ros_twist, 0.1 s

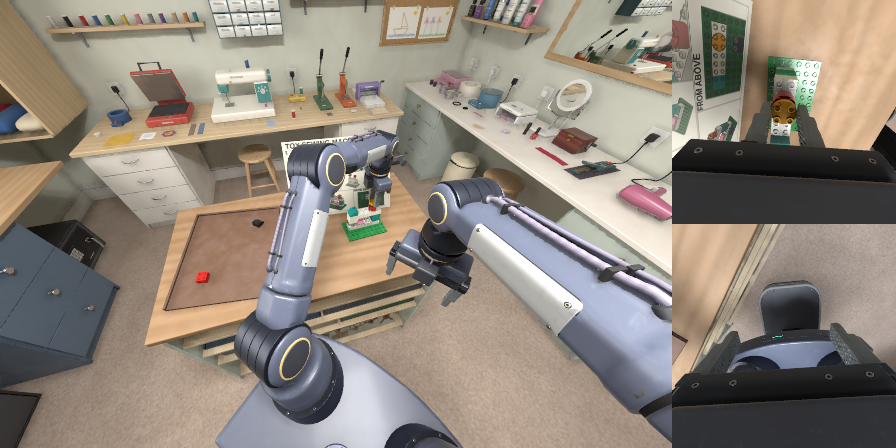R 307 28 262, 0 0 -100, 0 -100 0, 110. L 619 277 127, -1 0 -100, -60 -80 1, 30. Base. Camera 37 46 691, 54 37 -75, 57 -82 0

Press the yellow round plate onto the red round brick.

right_twist: {linear: {x: 0.000, y: 0.000, z: 0.000}, angular: {x: 0.00, y: 0.00, z: 0.00}}
right_gripper: {position: 0.110}
left_twist: {linear: {x: 0.000, y: 0.000, z: 0.000}, angular: {x: 0.00, y: 0.00, z: 0.00}}
left_gripper: {position: 0.000}
cmd_vel: {linear: {x: 0.000, y: 0.000}, angular: {z: 0.00}}
